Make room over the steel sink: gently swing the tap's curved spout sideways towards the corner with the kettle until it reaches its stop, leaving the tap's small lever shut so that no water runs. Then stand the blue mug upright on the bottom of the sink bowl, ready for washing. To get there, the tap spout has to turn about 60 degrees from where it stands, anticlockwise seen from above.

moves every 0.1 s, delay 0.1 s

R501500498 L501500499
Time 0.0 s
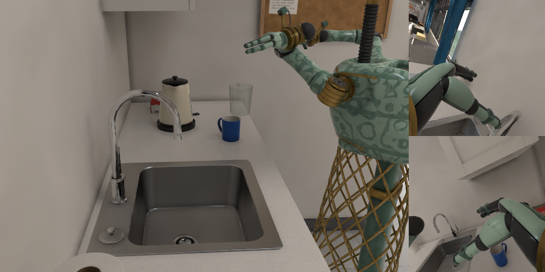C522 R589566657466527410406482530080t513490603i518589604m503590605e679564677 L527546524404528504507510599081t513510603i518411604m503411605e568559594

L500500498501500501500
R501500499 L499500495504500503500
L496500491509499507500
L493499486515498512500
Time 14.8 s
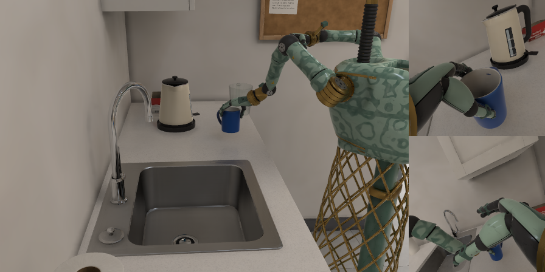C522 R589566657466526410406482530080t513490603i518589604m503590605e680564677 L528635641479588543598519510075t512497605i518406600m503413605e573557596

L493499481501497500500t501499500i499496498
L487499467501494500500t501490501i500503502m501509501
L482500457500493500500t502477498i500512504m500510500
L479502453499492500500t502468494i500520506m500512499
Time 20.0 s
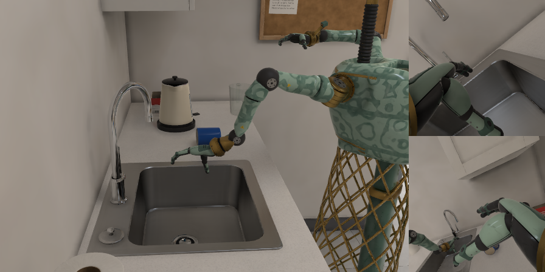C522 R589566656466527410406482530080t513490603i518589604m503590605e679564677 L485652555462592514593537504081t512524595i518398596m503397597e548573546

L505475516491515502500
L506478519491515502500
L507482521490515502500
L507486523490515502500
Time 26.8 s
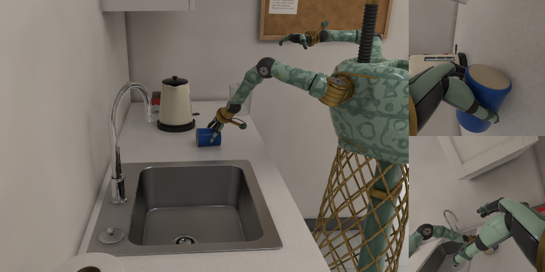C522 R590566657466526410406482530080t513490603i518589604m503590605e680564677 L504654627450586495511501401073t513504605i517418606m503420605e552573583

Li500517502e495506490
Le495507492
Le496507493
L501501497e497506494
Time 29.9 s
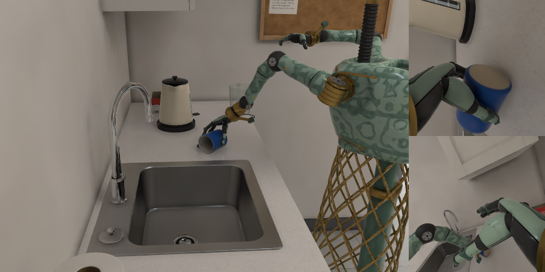C522 R590566657466526410406482530080t513490603i518589604m503590605e680564677 L508654618466587463574500433077t513506605i517414605m503419606e564571597

Lt500503499i500497499m500493500
Lt500513494i500487493m500484495
Lt501517490i501483489m500483493
Lt499512493i501483488
Lt498504496i501493494
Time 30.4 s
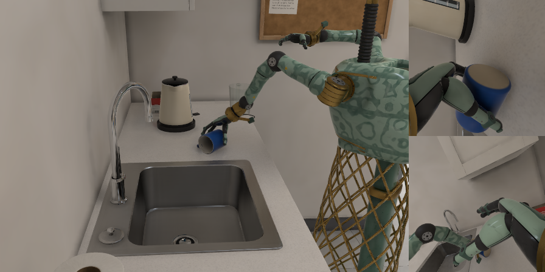C522 R590566657466526410406482530080t513490603i518589604m503590605e680564677 L508654618467587462574500433081t514518600i517404601m503405602e564571597

L501500497t499499500i500501500
hold
hold
hold
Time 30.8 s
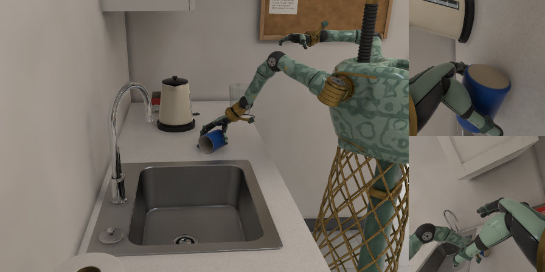C522 R590566657466526410406482530080t513490603i518589604m503590605e680564677 L508654618467586462574499433081t513522597i518398596m503399599e564571597

L500500497502500499500
L499500495508499495500
L499499494513498491500
L498499493515498489500
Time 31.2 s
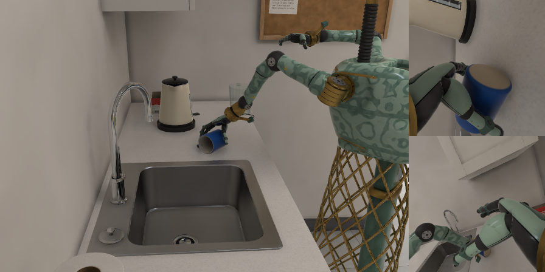C522 R590566657466526410406482530080t513490603i518589604m503590605e680564677 L507654618470589467575500434081t513522597i518399597m503399599e561570594

L498499493516498489500
L498500493515498489500
L498500493515498489500
L498499494515498489500
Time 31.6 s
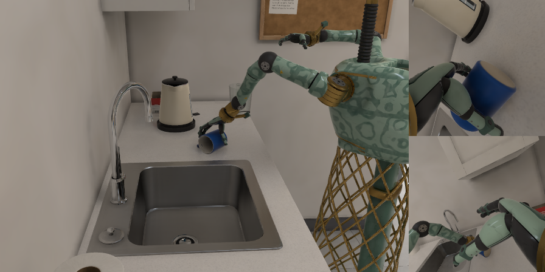C522 R589566657466527410406482530080t513490603i518589604m503590605e680564677 L506654616487598488577502436081t513522597i517399597m503399599e553569580

L498499494515497490500
L499500494515497490500
L499500494515498489500
L498500494515498489500
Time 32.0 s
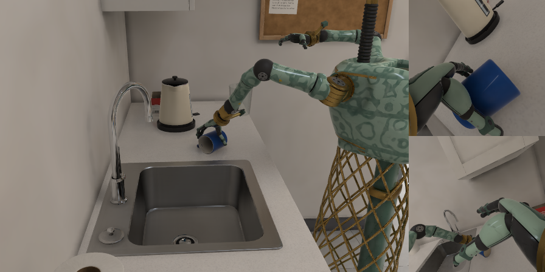C522 R589566657466526410406482530080t513490603i518589604m503590605e680564677 L506654615504599510580503440081t513522597i517399597m503399599e547573566

L498501494515498490500
L499501495515498490500
L499500495515498489500
L499500495515498489500
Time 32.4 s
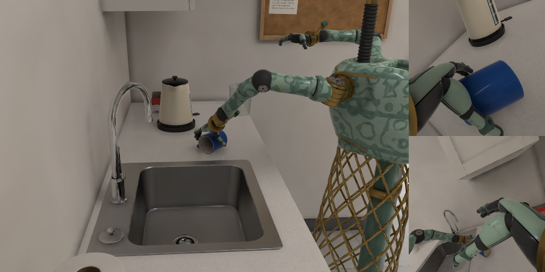C522 R589566657466527410406482530080t513490603i518589604m503590605e680564677 L505654613519592533582503443081t513522597i517399597m503399599e545579557

L499501496515498490500e500517499
L500501496515498490500
L500501496515498490500
L500501496515497489500
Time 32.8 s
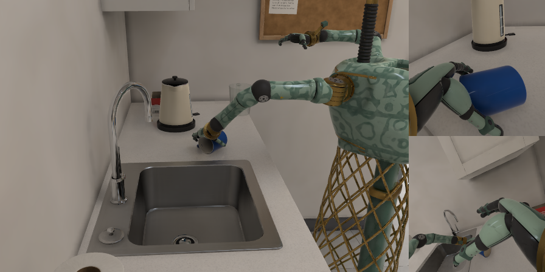C522 R589566657466527410406482530080t513490603i518589604m503590605e680564677 L504654612533578553584502446081t513522597i517399597m503399599e545587554

L500501496513498490500
L501500497507499495500
hold
L503499500
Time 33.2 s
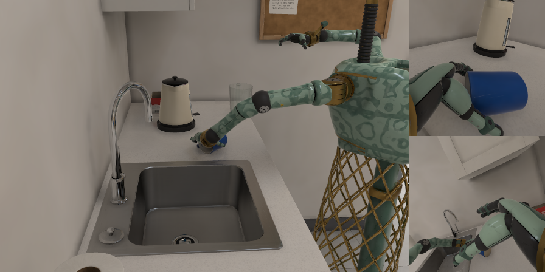C522 R589566657466527410406482530080t513490603i518589604m503590605e680564677 L503654611541562567586500448081t513522597i517399597m503399599e545595555

hold
Lt500498502i500505504m500507504
Lt500489506i500511507m500513506
Li500512507m500513506
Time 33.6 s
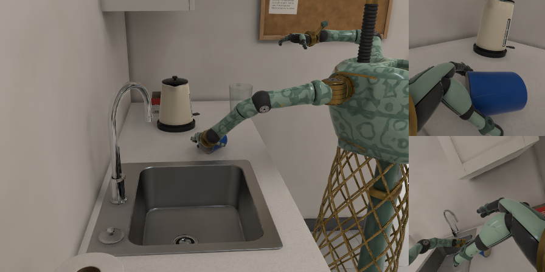C522 R589566657466527410406482530080t513490603i518589604m503590605e680564677 L503654611540562567586500448081t513522597i517400598m503400599e545595554

Lt500490505i500515505m500512503
Li500502501m500510501
Lt500494502m500513500
Lt500492502i500506502m500502501
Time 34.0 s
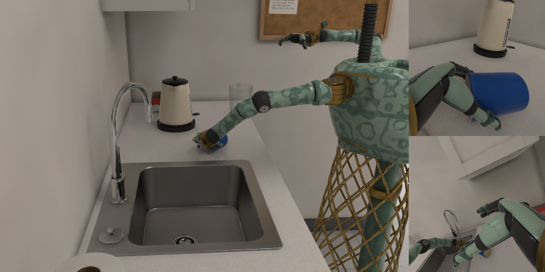C522 R589566657466527410406482530080t513490603i518589604m503590605e680564677 L503654611540562567586500448081t513511603i518414605m503414605e545595554

Lt501480504i500519504m500506501
L503496500t501468503i499526504m500510501
L503486500t501467501i499522502m500512500
L502476500499500500500t502465501i499523500m500515499
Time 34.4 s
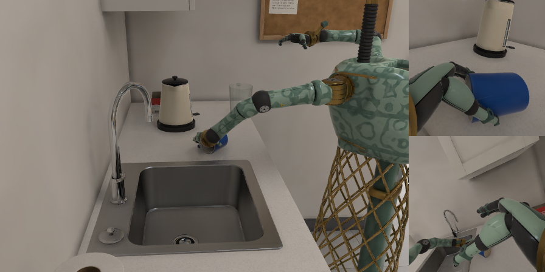C522 R589566657466527410406482530080t513490603i518589604m503590605e680564677 L503654611540562567586500448076t512506604i518417606m504417606e545594554

L503475498496500503500
L504478496493500506500t504466501i499520500
L504484497490500509500i499519500
L504490499488500511500
